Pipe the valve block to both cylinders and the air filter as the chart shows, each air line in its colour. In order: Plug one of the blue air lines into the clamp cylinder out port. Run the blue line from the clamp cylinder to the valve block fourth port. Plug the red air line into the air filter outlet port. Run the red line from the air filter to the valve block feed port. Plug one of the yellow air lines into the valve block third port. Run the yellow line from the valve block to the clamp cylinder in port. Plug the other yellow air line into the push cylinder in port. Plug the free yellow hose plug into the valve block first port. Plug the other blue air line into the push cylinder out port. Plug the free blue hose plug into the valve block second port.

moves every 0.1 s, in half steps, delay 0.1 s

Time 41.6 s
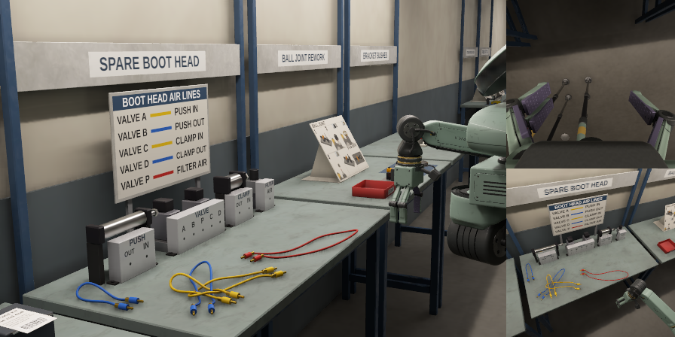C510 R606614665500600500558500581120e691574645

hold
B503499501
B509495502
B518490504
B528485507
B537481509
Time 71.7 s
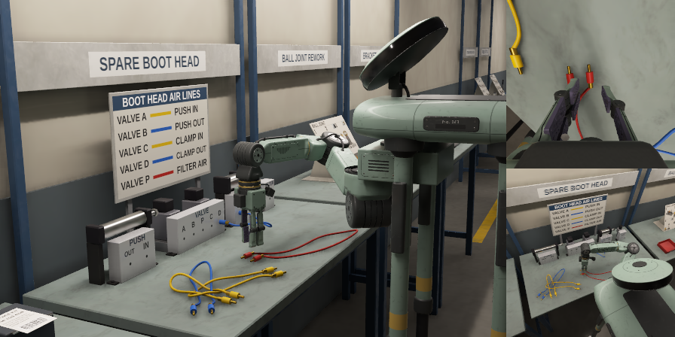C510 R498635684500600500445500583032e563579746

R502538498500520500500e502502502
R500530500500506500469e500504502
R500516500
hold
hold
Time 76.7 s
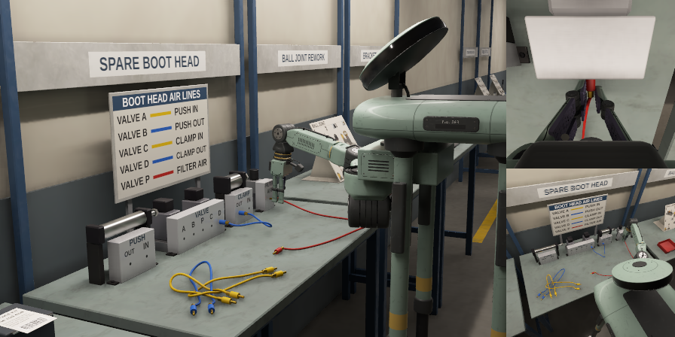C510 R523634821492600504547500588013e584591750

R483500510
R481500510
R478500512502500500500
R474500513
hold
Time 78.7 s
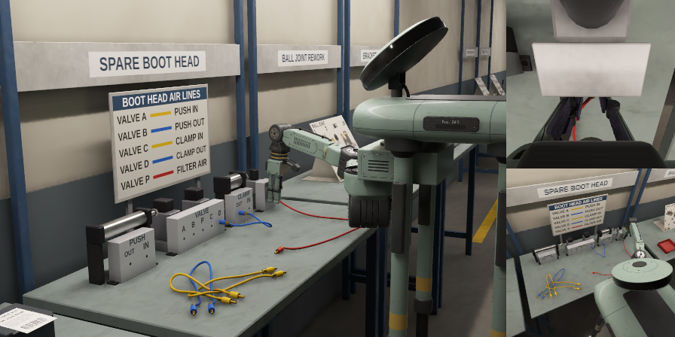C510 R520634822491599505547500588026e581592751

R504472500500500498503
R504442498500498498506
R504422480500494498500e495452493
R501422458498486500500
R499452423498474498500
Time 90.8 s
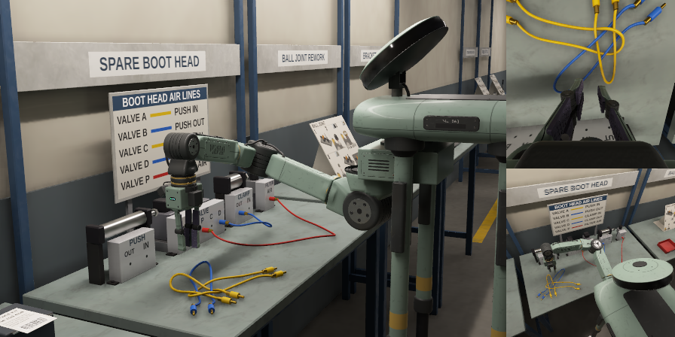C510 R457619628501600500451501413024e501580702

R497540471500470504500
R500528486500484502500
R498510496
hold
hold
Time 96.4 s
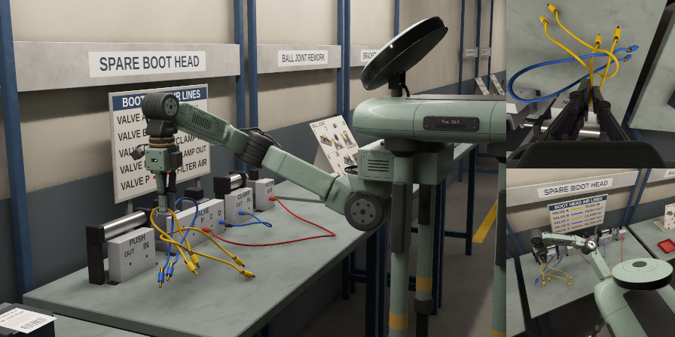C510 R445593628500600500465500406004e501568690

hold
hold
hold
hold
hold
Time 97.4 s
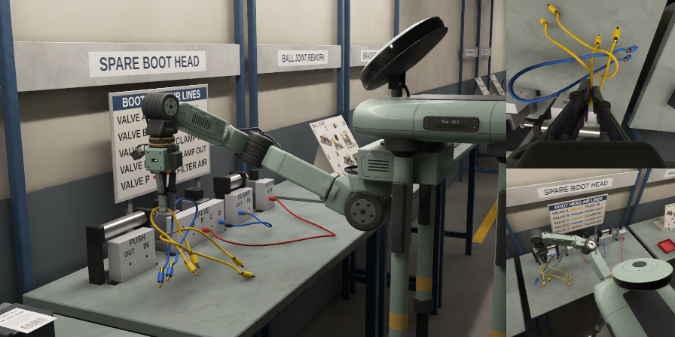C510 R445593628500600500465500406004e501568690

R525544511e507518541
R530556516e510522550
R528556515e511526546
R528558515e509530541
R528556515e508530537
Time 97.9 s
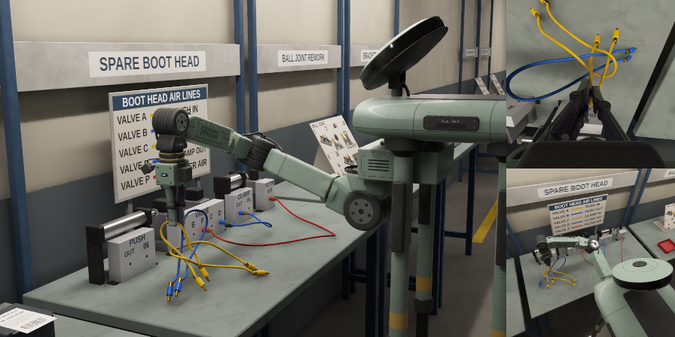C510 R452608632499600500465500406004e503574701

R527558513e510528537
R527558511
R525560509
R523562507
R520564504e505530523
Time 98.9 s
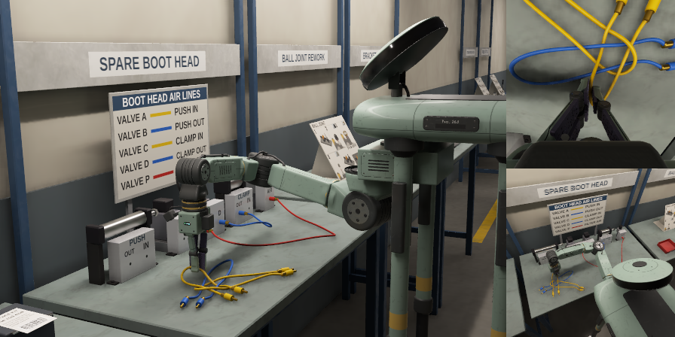C510 R463636635500600500465500406007e506589713

hold
hold
hold
hold
hold
R500480500
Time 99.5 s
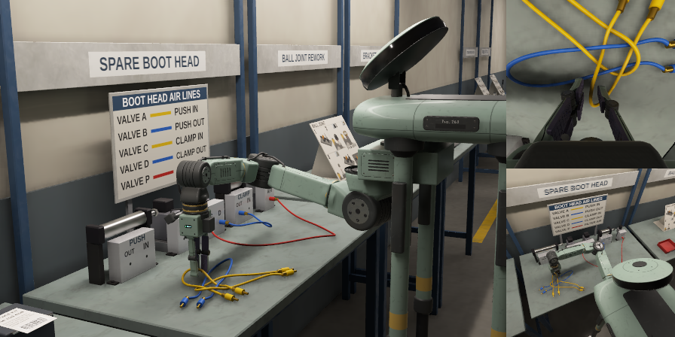C510 R463637635500600500465500406023e506589713

R500462500500500500507
R500450500
R500450500500500500516e505470495
R500458500
R500470500
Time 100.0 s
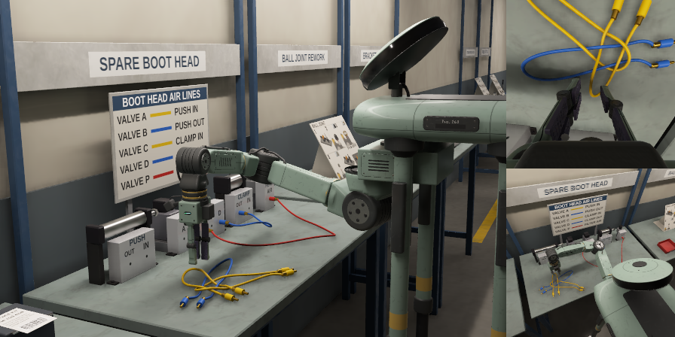C510 R463626635500600500465500406040e507583712

hold
R498496500
R500500500
hold
hold
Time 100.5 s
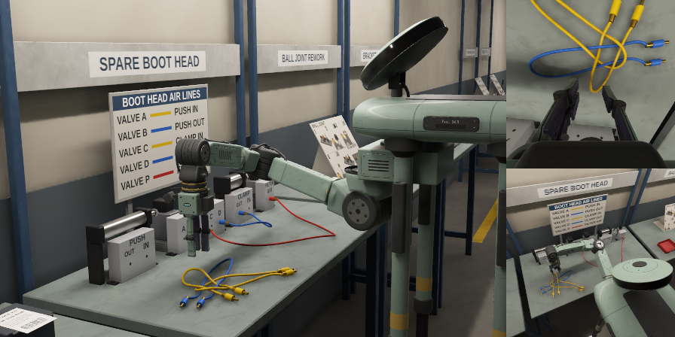C510 R463623635500600500465500406040e507582712

hold
B498497500
B491491501
B484484502
B482483502
B489489501
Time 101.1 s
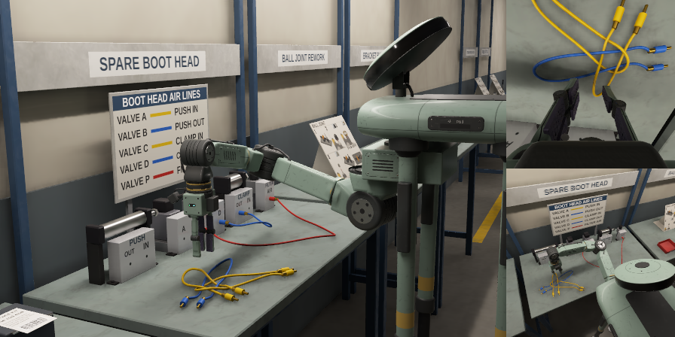C510 R469623636500600500465500406040e514582713

hold
hold
hold
hold
hold
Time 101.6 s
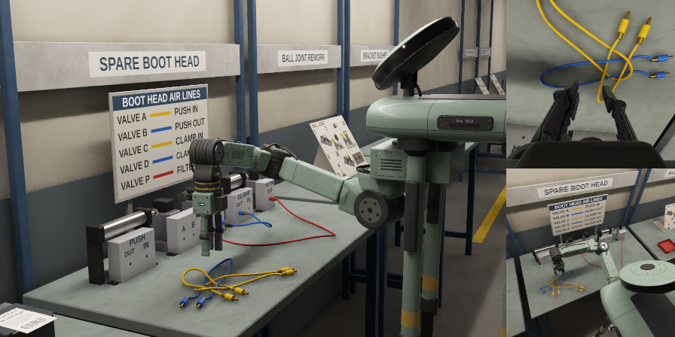C510 R472623637500600500465500406040e515582714

hold
R520486504500490500500
R543472509500480500500e518486518
R572482519500466500500e540470537
R596502524500452500500e546484550
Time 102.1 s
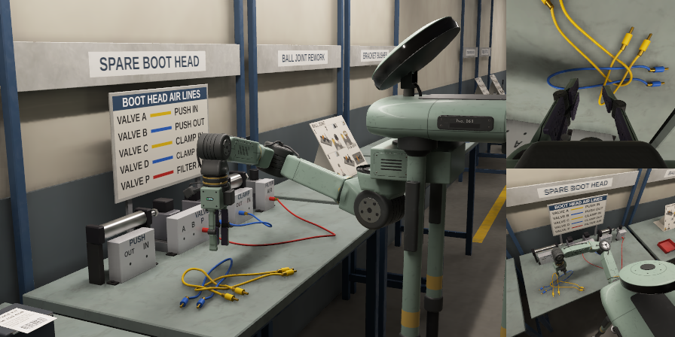C510 R481619639499600500480500402040e519579718

R612512528500446498500e544512556
R617514528500444498500e548510554
R615518528500444498500e554498551
R606524527500448498500e545512544
R574536517500462496500e524530533
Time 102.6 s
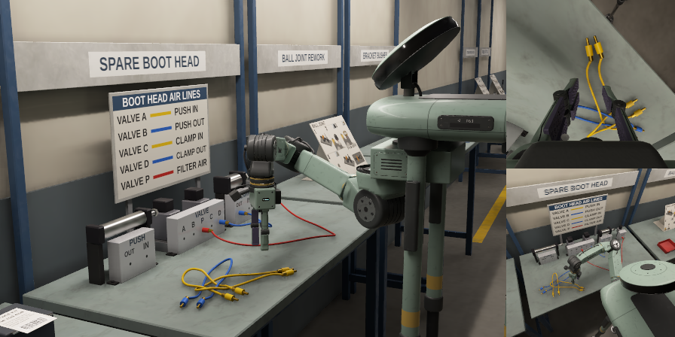C510 R511624646498600500530501404040e533580732

R547544510500476496500
R522532505
hold
hold
hold
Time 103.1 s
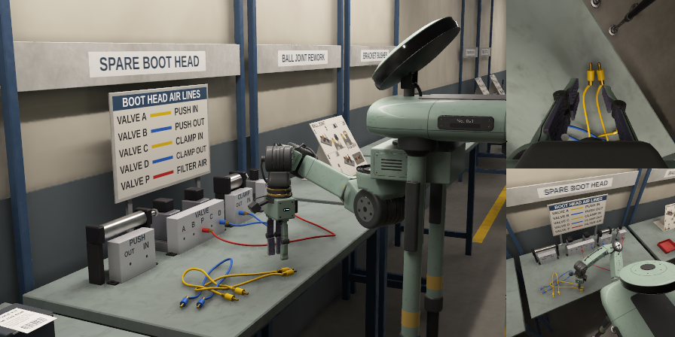C510 R517630647500600500540500408040e534585734

R490508503500514500494
R481518506500532500488
R475524507500542498500e507494505
R473526509500544498487e508492503
R475532507500538500500e505500505
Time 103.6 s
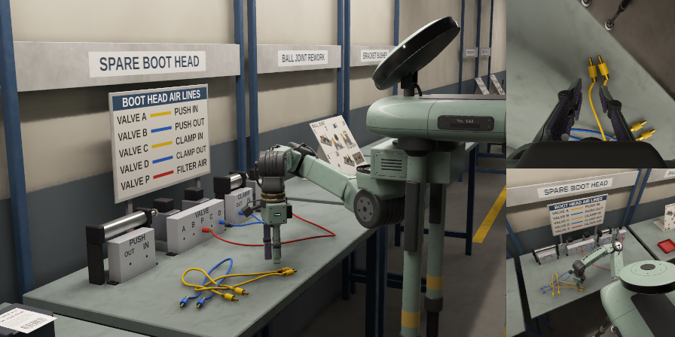C510 R512635649501600500513500401024e535584735

R483536504500526502500e503506504
R492532501500514502500e502508504
R498522500500504500511e500508504
R500512496
R501504494500500500521
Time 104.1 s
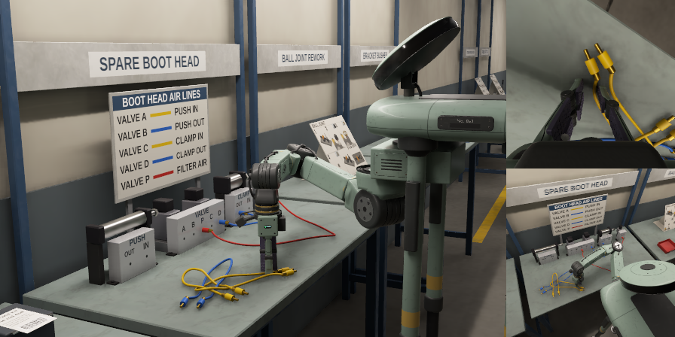C510 R509642649501600500500500400032e535586735

R501502494
R501502494500500500507
R508500497
R518500500500496500492
R524500503500486500500
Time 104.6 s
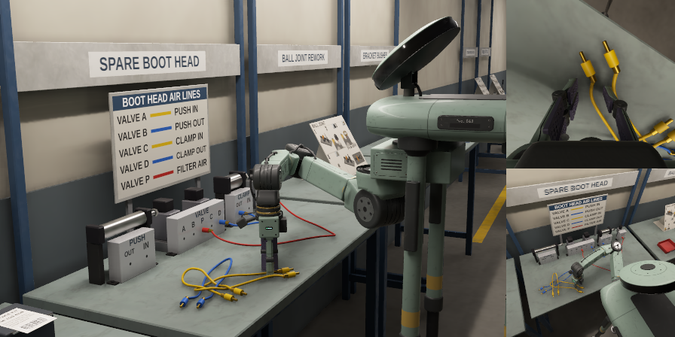C510 R511642648501600500501500400039e534585735

R524500503500476500494
R522502501500470500500
R518502500500472500500e502508504
R512500499500482498500e502502504
hold
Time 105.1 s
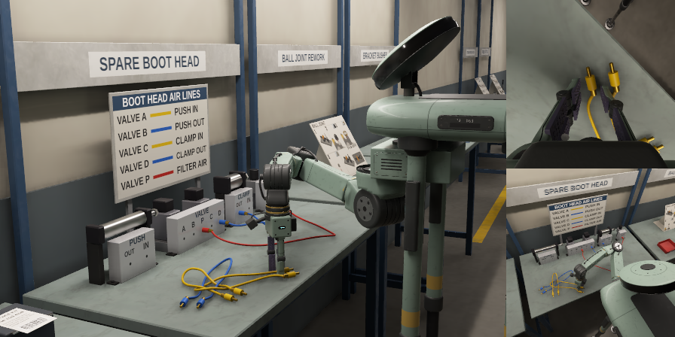C510 R516642648500600500523500403034e535588736

hold
R498502500500500500500
hold
R500502500500500500466
R500500500
hold
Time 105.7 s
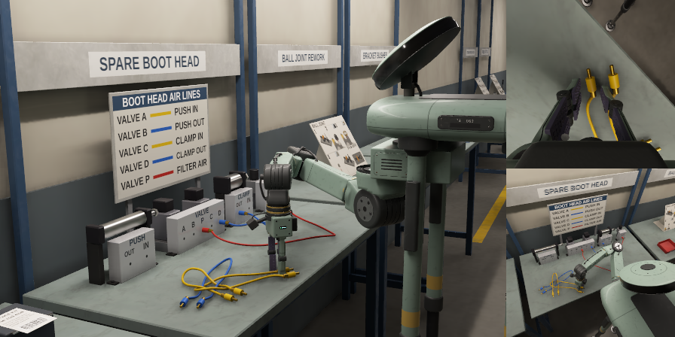C510 R517642648501600500523500403027e535588736

hold
hold
hold
hold
hold
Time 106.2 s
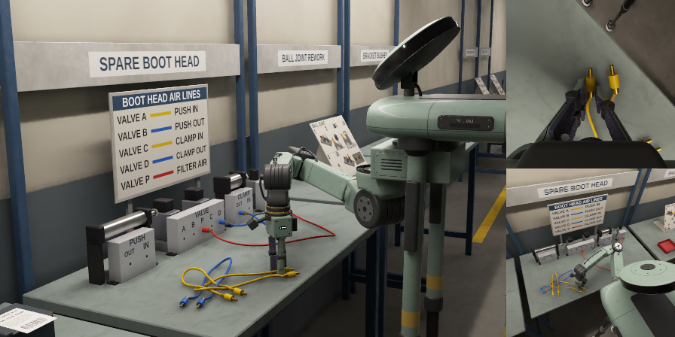C510 R516642648501600500523500403013e535588736

hold
hold
R500472500
R500442500
R498428504500508500500e510464497
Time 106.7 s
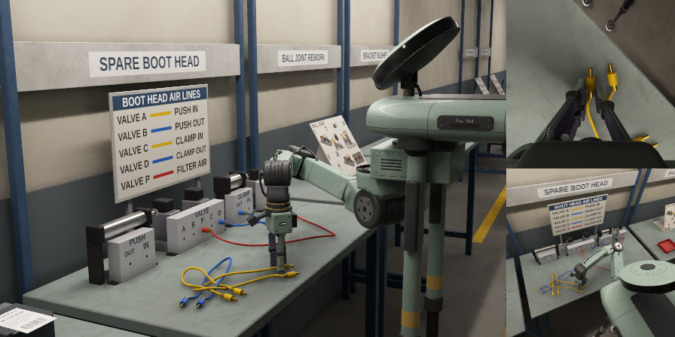C510 R516636648500600500523500403013e535585736

R495428511500518500500e520458500
R489450523500534498500e531466510
R484474536500552498500e544474519
R478492548500570500500e555478525
R475500555500582500500e561478526
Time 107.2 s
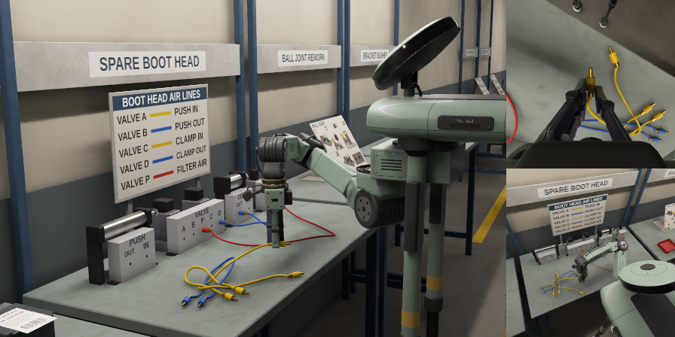C510 R513625656501600500483500401013e545577739

R475502557500584500500e562478522
R475502559500586500500e562476518
R475500557500586500500e557478513
R475500557500586500500e539504515
R475502557500586500500e535508514
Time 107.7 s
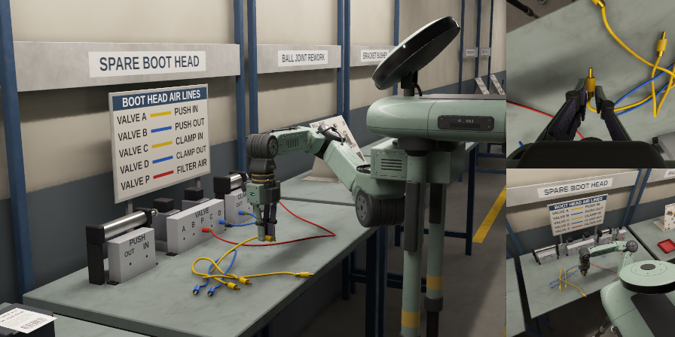C510 R506625672501600498417500444013e560573744

R473502559500588500500e539492509
R473500557502586500500e529502510
R473500557502586500500e523508509
R473504559500588500500e530492504
R475502559500588500500e526498505
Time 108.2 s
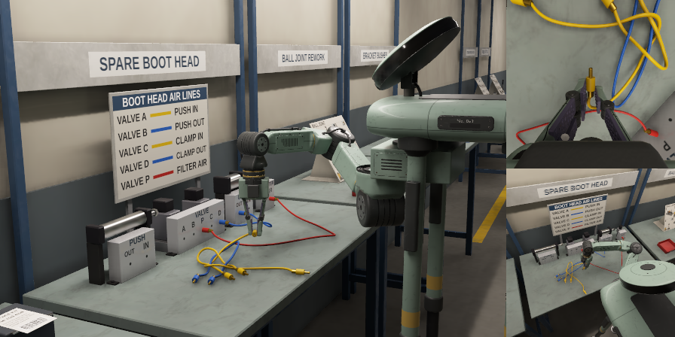C510 R499626688500600497403501524013e569573746

R475500557502586500500e515512508
R473502559502588500500e516500504
R472502561502588502500e516496502
R475500557502586502500e509508505
R475502557500586500500e506500501
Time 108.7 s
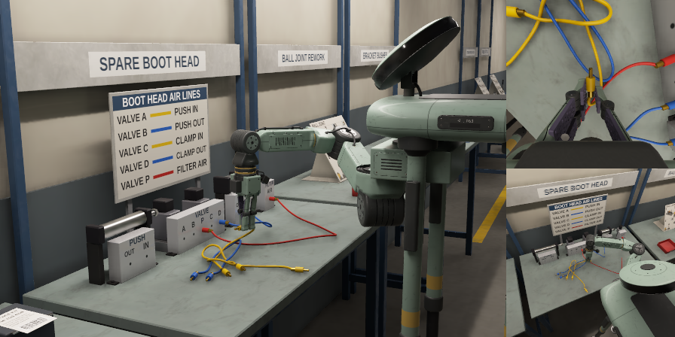C510 R492626704497600498451500587013e573575748

R473502559500588500500e507484495
R473504559502584502500e500502500
R469506561502582502500e492512503
R465516556502572500500
R464522550502560500500
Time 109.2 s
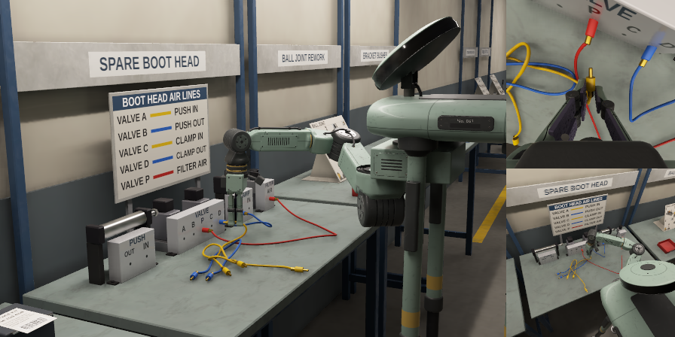C510 R484628720497600501526500597013e571575748

R463530540502542502500
R462534532502526502500
R476524517500512500500
hold
hold
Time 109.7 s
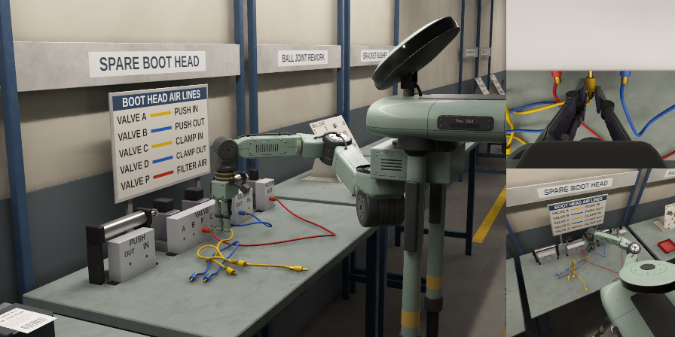C510 R477634727497600502547500588013e566578748

hold
hold
hold
R494498503
R489498507
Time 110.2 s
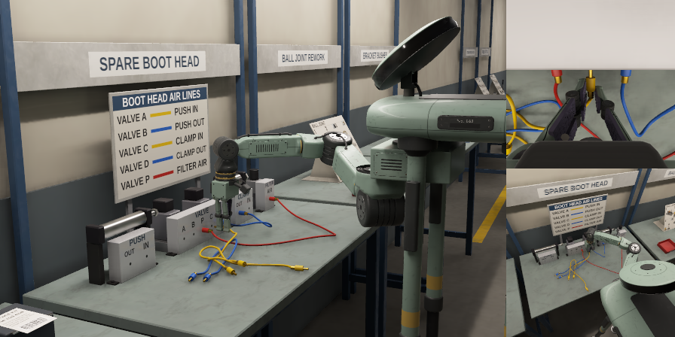C510 R476634727497600502547500588013e566578747

R487500508
R487500507
R485498506
R483498508e489494495
R481502510
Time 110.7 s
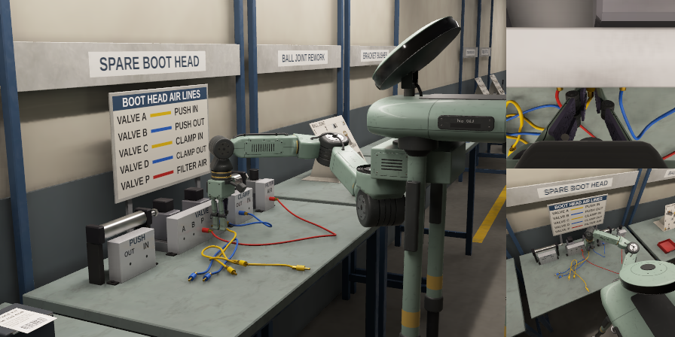C510 R473634729498600501547500588013e563578747

R481502510
R480502512
R476502513
hold
hold
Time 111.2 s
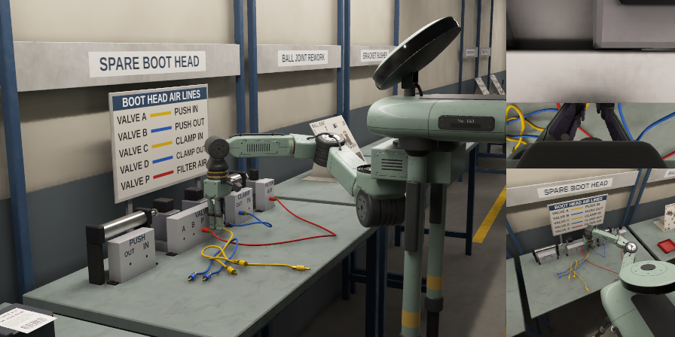C510 R471634730499600501547500588013e560579746

R485500508
hold
hold
R494500503
R502502498
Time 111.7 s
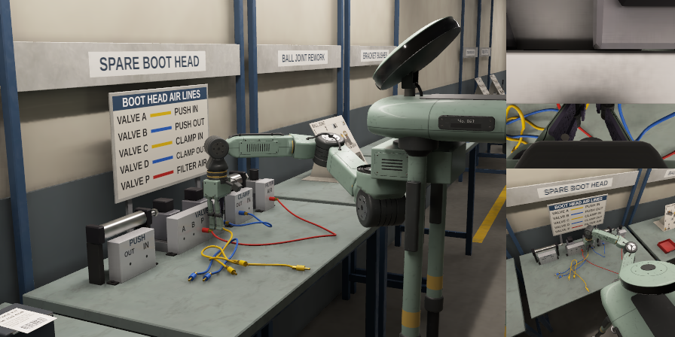C510 R471634730499600501547500588013e560579746

hold
R502500498
hold
hold
R502500498500498500514
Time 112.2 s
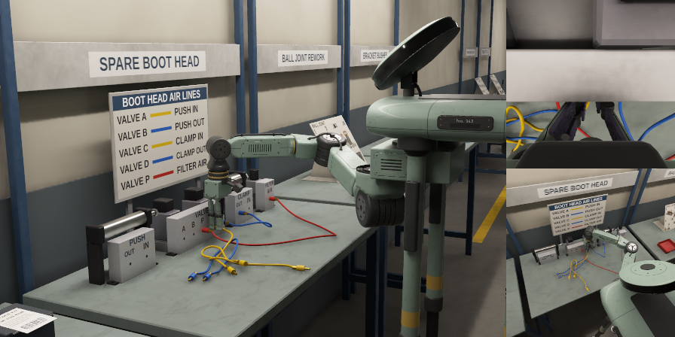C510 R471634730497600502547500588013e562579746

hold
hold
hold
hold
hold
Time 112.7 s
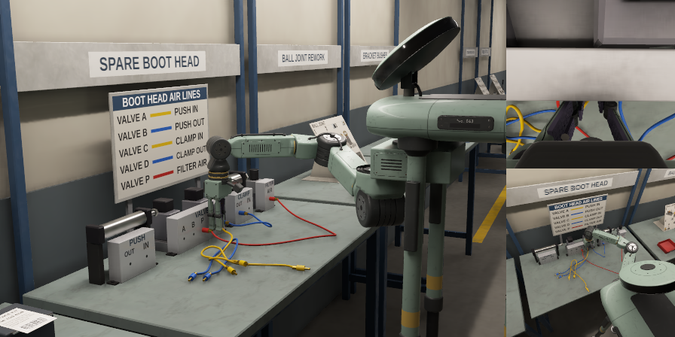C510 R471634730497600502546500589027e562579746

hold
hold
hold
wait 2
R504468498
R513440493500500500507e509468491
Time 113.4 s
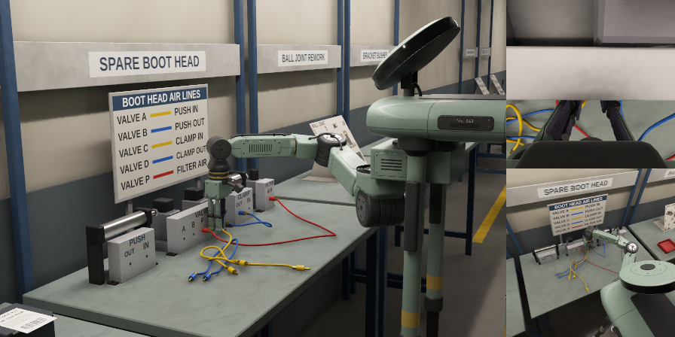C510 R472631730497600502546500589027e562578746

R543440477e535462496
R573456462498500500512e560470503
R579470461e564478506
R564484467e550486502
R537494480500500498500e526494501
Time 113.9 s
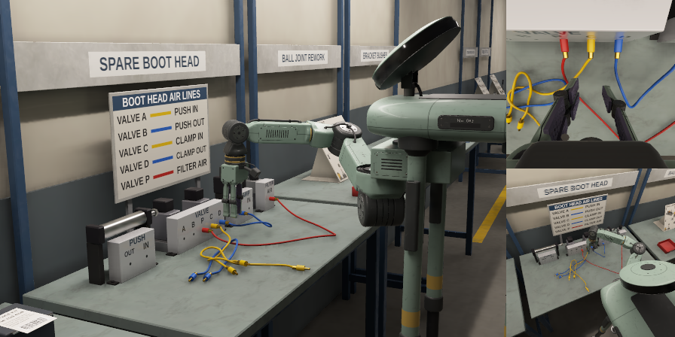C510 R489620721496600502546500589040e576570746

Re506500501
hold
R500502500
hold
hold
B497498500
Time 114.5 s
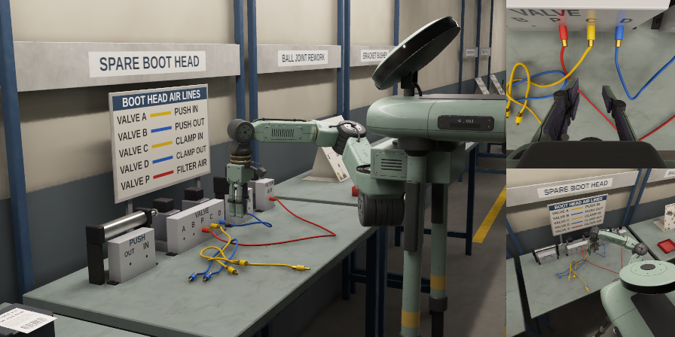C510 R489620721497600502546500589040e577570746

B489493500
B482489499
B482489499
hold
hold
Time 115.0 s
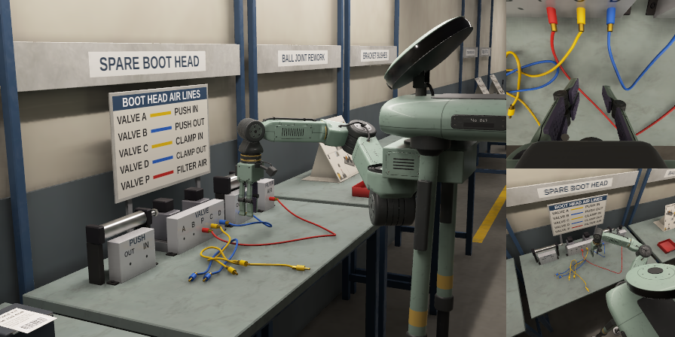C510 R498620721497600502546500589040e585570747

hold
hold
hold
hold
R505500489500482500500
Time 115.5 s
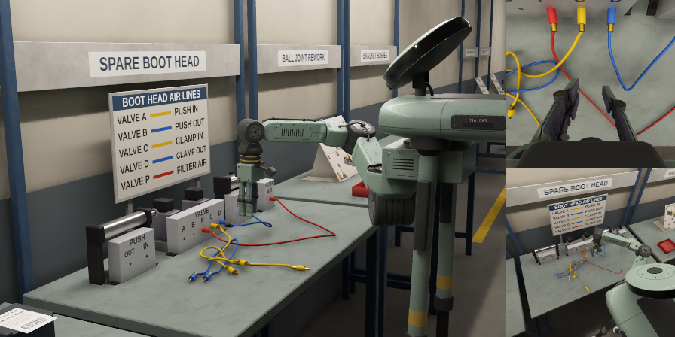C510 R497620721497600502546500589040e584570747

R513500473500462500500
R519500460500446500500
R522500452500432498500e497516506
R525500447500424498500e493516505
R525500443500418498500e491524509
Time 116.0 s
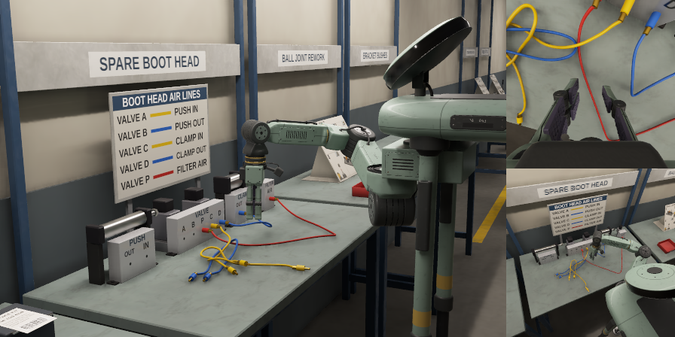C510 R502620710497600500495499600040e584574749

R528502439500414498500e483528508
R527502441498416498500e479528506
R529500441498416498500e477528505
R527500441500416500500e482508500
R527500441500416500500e483492494
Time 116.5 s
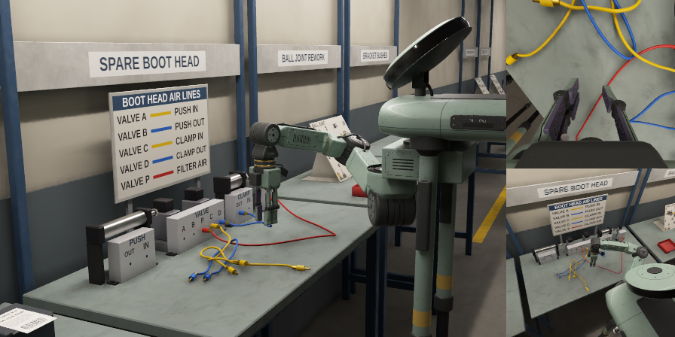C510 R509620694498600499424499565040e579580750

R527500441500416498500e472500495
R527500441500414498500e468502494
R527500441500414498500e473490491
R527500441500416500500e465500490
R527500441500416500500e453518492
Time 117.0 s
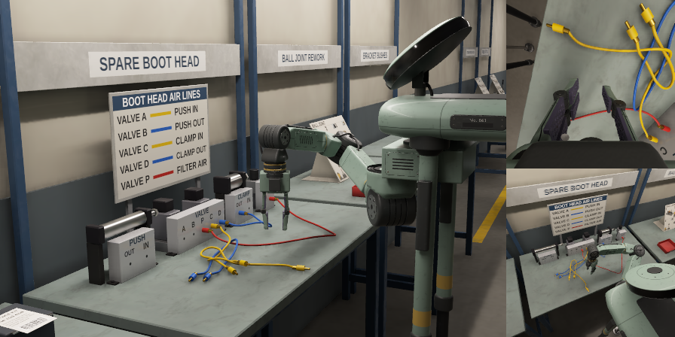C510 R517620677500600499401500490040e571579748

R527500441500414500500e459496485
R527502441500416500500e462486481
R529502441500416500500e450504482
R527506445500420500500e438522480
R522518450500430500500e454506480
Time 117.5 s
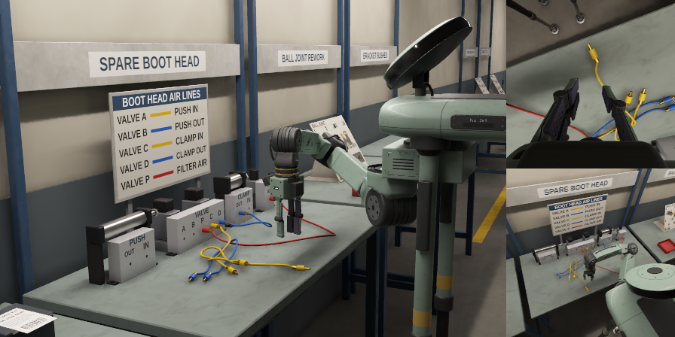C510 R525621660500600500444500417040e557580743

R519528458500440500500e470492480
R514540471500458500500e479504489
R508546483498474500500e481522494
R505532491
R502510498500498500500
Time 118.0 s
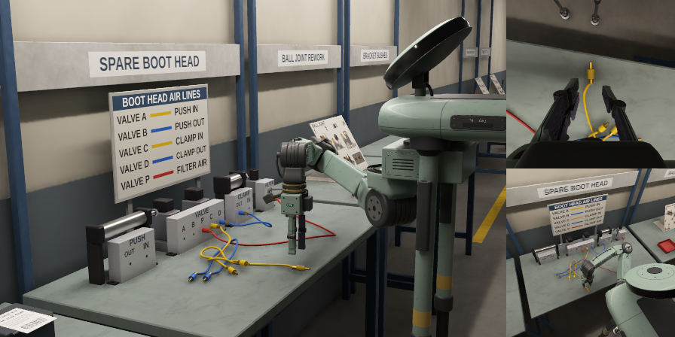C510 R527630654500600500469500405040e551582741

R500500500500500500500
hold
R500502500500502500492
R502516502500514498500
R502532504498526498489
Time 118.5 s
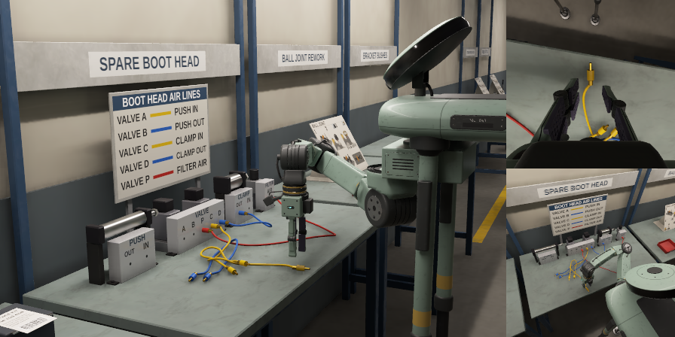C510 R528632654500600500465500406036e551582741

R500544504498528498500
R502544504500520500500e507508507
R502536502500510500500e505504505
R500524500
R500512500
